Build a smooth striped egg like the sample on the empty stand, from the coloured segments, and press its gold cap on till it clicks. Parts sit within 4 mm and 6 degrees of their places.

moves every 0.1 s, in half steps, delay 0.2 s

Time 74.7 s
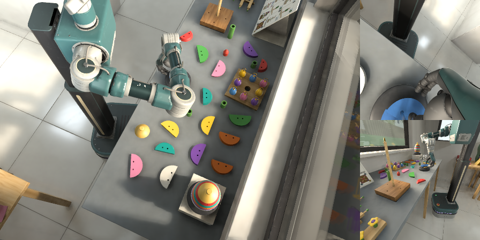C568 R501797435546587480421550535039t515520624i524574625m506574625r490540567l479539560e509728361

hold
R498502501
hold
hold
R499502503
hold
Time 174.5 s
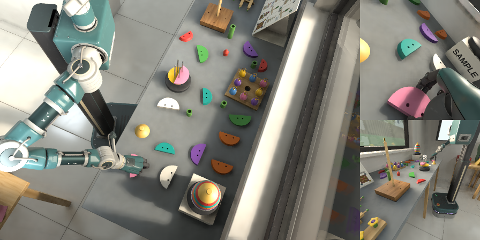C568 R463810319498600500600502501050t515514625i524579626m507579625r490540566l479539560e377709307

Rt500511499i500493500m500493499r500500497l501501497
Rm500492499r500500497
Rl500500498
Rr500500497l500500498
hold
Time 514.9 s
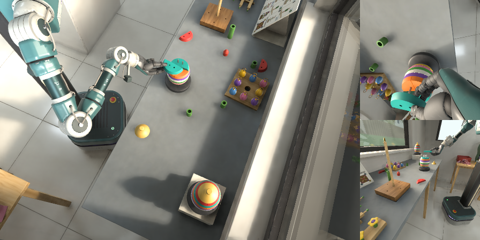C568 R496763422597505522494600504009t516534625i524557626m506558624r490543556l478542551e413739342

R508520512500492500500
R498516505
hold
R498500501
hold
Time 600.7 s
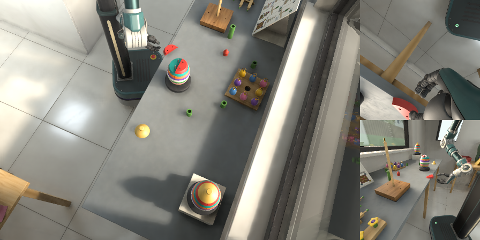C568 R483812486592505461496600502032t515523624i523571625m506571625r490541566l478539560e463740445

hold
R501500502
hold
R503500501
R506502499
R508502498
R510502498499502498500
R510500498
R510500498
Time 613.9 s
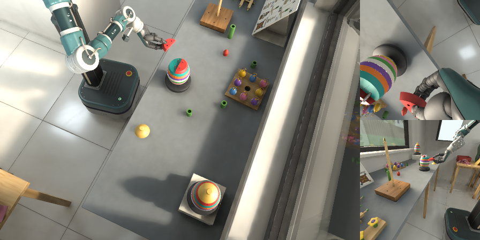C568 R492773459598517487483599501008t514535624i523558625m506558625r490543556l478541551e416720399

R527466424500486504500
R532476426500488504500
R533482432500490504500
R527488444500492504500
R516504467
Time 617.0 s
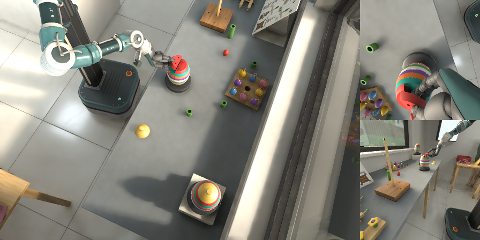C568 R502768430597526505474597500008t515535624i523558625m506558625r490543556l478541551e405698385

R497502503
R497502503
R498502501
R498502501
R499504503
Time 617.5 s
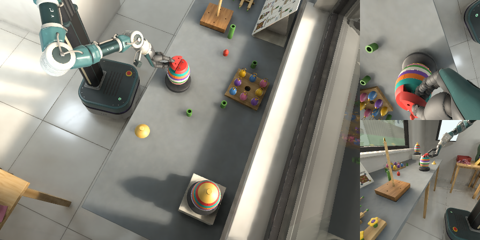C568 R502769430597526505474597500005t515537624i523557625m506557625r490543556l479542551e405699385

hold
Rt502517494i499490496m499491496
R496500502
hold
R499500503
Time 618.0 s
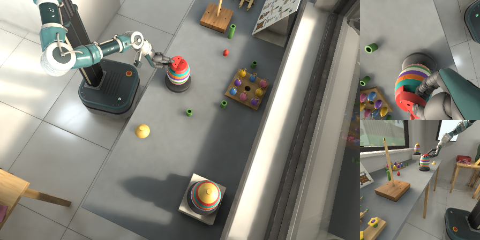C568 R502770430597526505474597500003t515538623i523556625m506556624r490543556l479542551e405699385

Rt501506498i500500501m500500501l501500500
Rt500491500i500501500m500501500
Rt501492500i500499500
Rt501492499m500500499
Rt499490499
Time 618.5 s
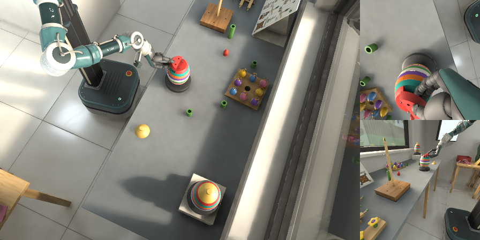C568 R502770430597526505474597500006t515536624i524557626m505556625r490543556l479542551e405699385

Rt498491500
Rt498494501
hold
Rt499500500
hold
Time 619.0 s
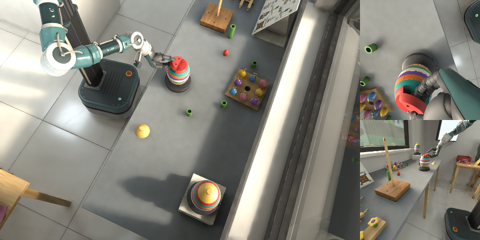C568 R502770430597526505474597500019t514522624i524555625m505555624r490543556l480542551e405699385

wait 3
R497500503
hold
R495500502
hold
R495502502
R495502502
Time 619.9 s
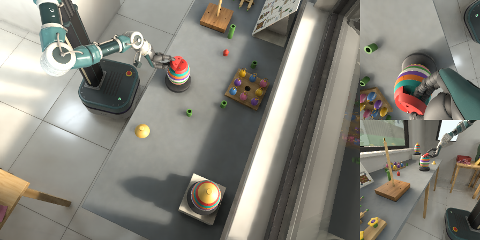C568 R501770430596526505474597500018t513522624i524555625m505555624r490543556l480542551e405699385

R495502502
R495502502
R493502503
R492504502
R492504502
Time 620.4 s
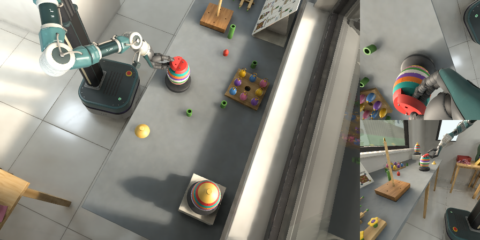C568 R500771430597526505474597500019t513522624i524555625m505556624r490543556l480542551e404699385

R490504502
R491504504
R493504503
R493504503
R490504502
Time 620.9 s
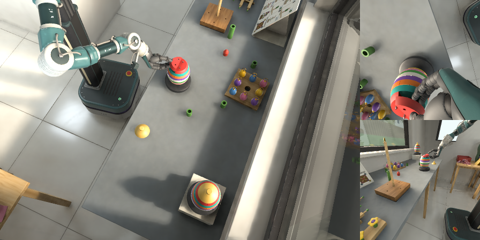C568 R498772430597526505474597500019t513522624i524555625m505556624r490543556l480542551e403700385

R488502503
R488502503
R488502503
R489500505
R489498505
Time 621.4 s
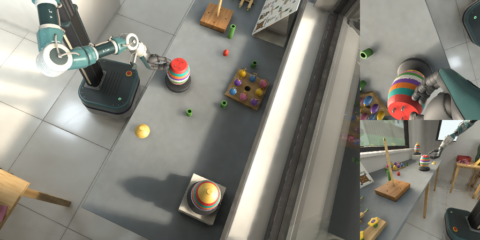C568 R496773430597526505474597500019t513522624i524555625m505556624r490543556l480542551e402700385

R488498503t500499501
R487500501
hold
R497498503
hold
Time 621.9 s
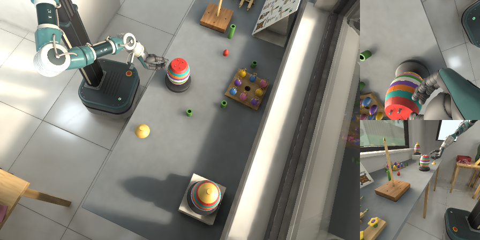C568 R493773431597526505474597500020t513521624i524555625m505556624r490543556l480542551e400699385

hold
R486494502t502505500i500512500m501511501r500497510l499497508
R472488502t502500500i500515500m501517501
R462482493502504499500t502497500i500516500m501516501
R458478486506508499500i500510500l500500502
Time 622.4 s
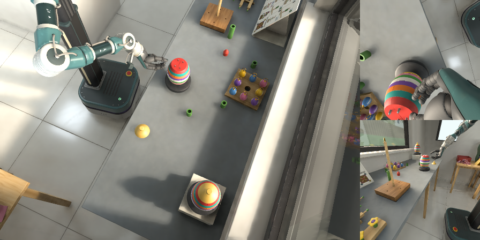C568 R492773431597526505474597500021t513522625i524557625m505558624r490542558l480541553e399699384

R466482483513516500500
R476488482520524500500t500499500
R484492483522528499500
R486494484522530501500
R485494487522530501500
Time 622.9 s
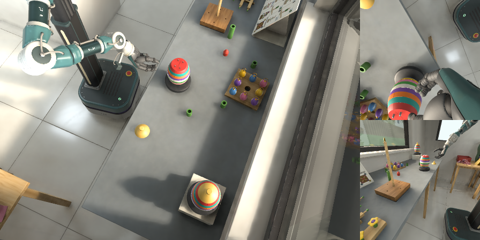C568 R483768425596526494475596515040t515519624i524574625m506574626r490540566l479539559e389693382

R484492485522528499500
R483494481522528499500
R484494479522528499500
R484494479522528501500
R484494479522528501500
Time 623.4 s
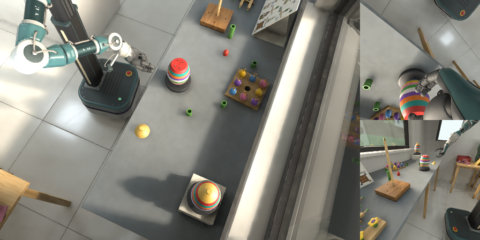C568 R479767419592529473483590541040t515519625i524574625m506574626r490540566l479539559e385690382

R484494479522528499500
R486496480520528500500
R488496479521528502500
R488498479522530501500
R487500477522530499500
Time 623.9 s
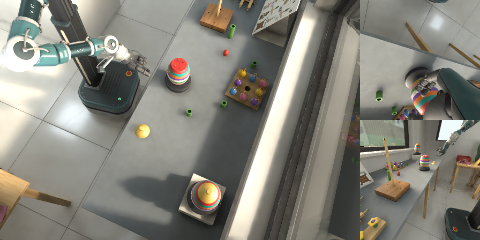C568 R475766413583536458495580559040t515519625i524574625m506574626r490540566l479539559e381686381

R490500478522528499500
R490500478522528501500
R489500476522528501500
R491500476522528499500
R491500476520528500500
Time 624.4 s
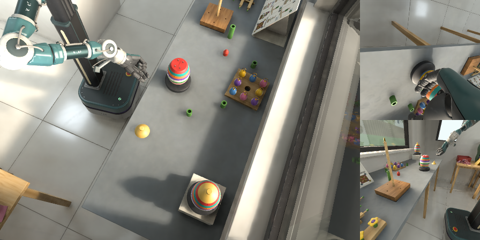C568 R472767406569547446514566574040t515519625i524574625m506574626r490540566l479539559e378682381

R494502477520528500500
R494504477522528501500
R494504477522528501500
R493504475522530499500
R494506477522530499500
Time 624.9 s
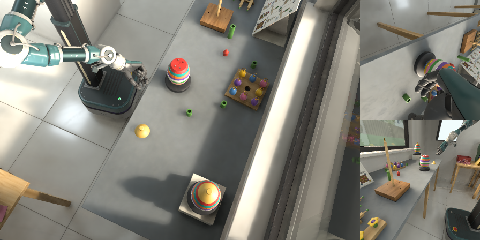C568 R469768398552561440536548580040t515519625i524574625m506574626r490540566l479539559e376679381

R495506474522528499500
R495508476522528501500
R495508474522528501500
R496508473520528500500
R499510474520528500500
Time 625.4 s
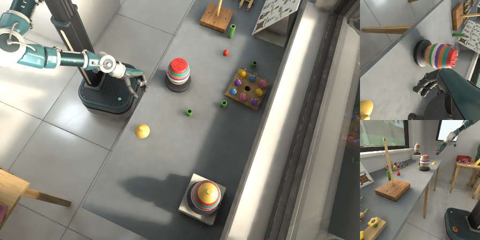C568 R467771391537572441556533576040t515519625i524574625m506574626r490540566l479539559e375678381

R499512474522528501500
R499512474522528501500
R499512474522528499500
R499514474522530499500
R499514474522530499500
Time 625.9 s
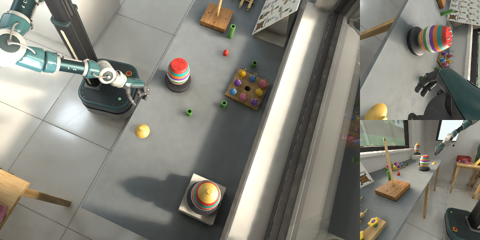C568 R467774383522584450575519564040t515519625i524574625m506574626r490540566l479539559e375678381

R501514473522528499500
R501516473521528502500
R501518473521528502500
R502518475522528499500
R504518474522528499500
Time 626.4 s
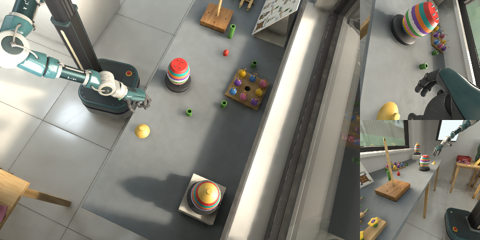C568 R467779375510593464590507543040t515519625i524574625m506574626r490540566l479539559e377681381

R504520474520528500500
R504522474520528500500
R504522474522528499500
R504522474522528501500e521520502
R503520479518526501500
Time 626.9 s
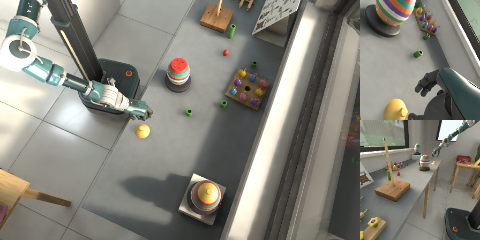C568 R468785367503598482598501519040t515519625i524574625m506574626r490540566l479539559e380685381

R505514482515522500500
R501512488511516499500
R500506491506510499500
R499504498504506500500
hold
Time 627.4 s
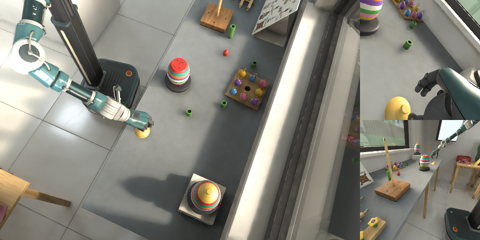C568 R469791361500600499600500496040t515519625i524574625m506574626r490540566l479539559e384691382

hold
hold
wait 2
R500496504
hold
R500496504
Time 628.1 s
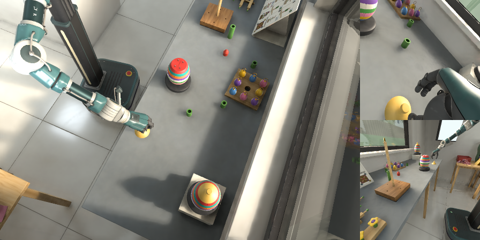C568 R469792361500600501600500494040t515519625i524574625m506574626r490540566l479539559e385691382

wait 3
R500502504
R498506505
R498508505499500498500
R497508503
R495508504
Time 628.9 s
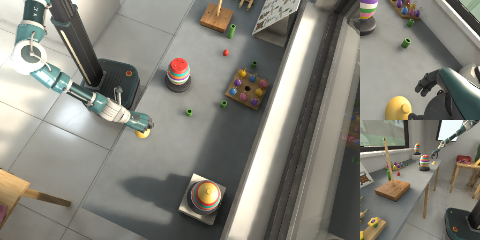C568 R469792361500600501600500494040t515519625i524574625m506574626r490540566l479539559e385692382

R497508503499500498500
R498510505
R498510505499500498500
R498508505
R496508506
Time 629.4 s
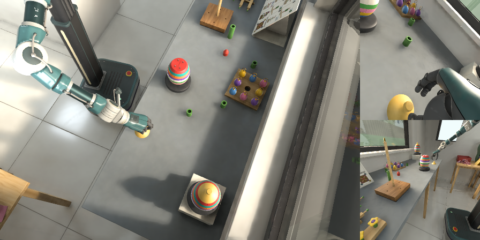C568 R468796361502600500600498495040t515519625i524574625m506574626r490540566l479539559e385694383

R498508505499500498500
R497508503
R497508503
R498508505499500498500
R500510504
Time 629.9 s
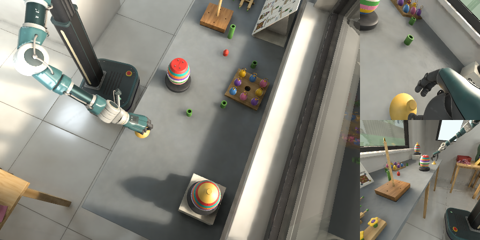C568 R467799361503600500600497495040t515519625i524574625m506574626r490540566l479539559e385697383

R500510504
R499508503
R497508503
R498510505
R500510504
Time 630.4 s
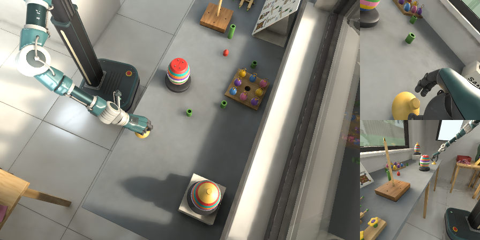C568 R467802361504600500600496495040t515519625i524574625m506574626r490540566l479539559e385699384

R501506502
R499504503
R500504504
hold
hold
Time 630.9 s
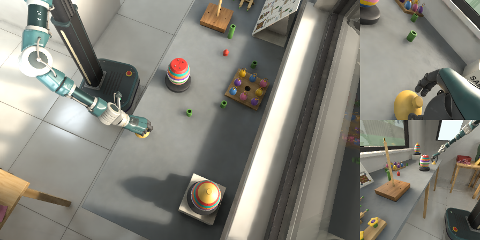C568 R467804362504600500600496495040t515519625i524574625m506574626r490540566l479539559e385702385

R499498503
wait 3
Rt500506500i500496500m500495500
hold
Rt500506500i500496500m500494500
Rt500505500i500496500m500494500
Rt500504500i500496500m500494500
